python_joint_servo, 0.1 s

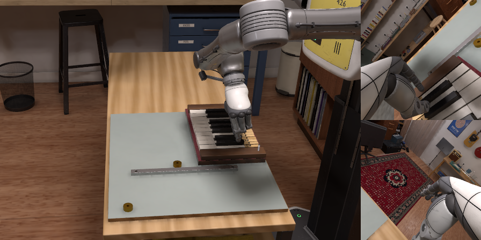R joints 78 75 -29 95 -101 100 -147, 596 -318 502, 0 0 -100, 100 0 0, 104, tips 9 -10 133, 25 112 135, 7 113 135, -11 113 131. L joints 96 17 -108 97 -86 95 -12, 429 45 77, -14 8 -99, -26 -96 -4, 12, tips 15 -29 134, 17 -69 135, 7 -47 74, -11 -44 68. Torso joints 796. Camera 1038 1061 810, -33 -79 -51, -93 37 3
right.servo_j([1.354, 1.301, -0.508, 1.650, -1.769, 1.754, -2.559])
right.gripper.move(0.104)
right.move_thumb(0.009, -0.010, 0.133)
right.move_index(0.025, 0.112, 0.135)
right.move_middle(0.007, 0.113, 0.135)
right.move_ring(-0.011, 0.113, 0.131)
left.servo_j([1.676, 0.300, -1.882, 1.696, -1.509, 1.654, -0.205])
left.gripper.move(0.012)
left.move_thumb(0.015, -0.029, 0.134)
left.move_index(0.017, -0.069, 0.135)
left.move_middle(0.007, -0.047, 0.074)
left.move_ring(-0.011, -0.044, 0.068)
torso.move(0.796)

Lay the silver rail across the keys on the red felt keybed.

right.servo_j([1.355, 1.299, -0.509, 1.650, -1.770, 1.755, -2.558])
left.servo_j([1.716, 0.341, -1.858, 1.702, -1.482, 1.678, -0.248])
left.gripper.move(0.013)
left.move_thumb(0.015, -0.030, 0.134)
left.move_index(0.017, -0.068, 0.135)
left.move_middle(0.007, -0.046, 0.075)
left.move_ring(-0.011, -0.044, 0.070)
